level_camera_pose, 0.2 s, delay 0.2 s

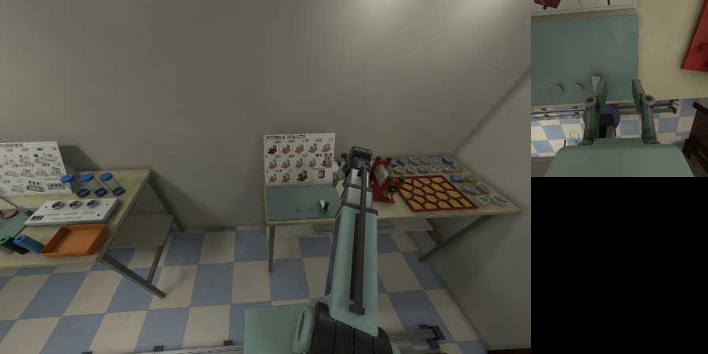R 373 647 618, 1 97 25, 100 -2 3, 41. Base. Camera 791, 0 69 72, 100 0 0
R593662405501597525600498503041 B500500500

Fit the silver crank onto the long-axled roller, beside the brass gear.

R577676401500600500600500506041
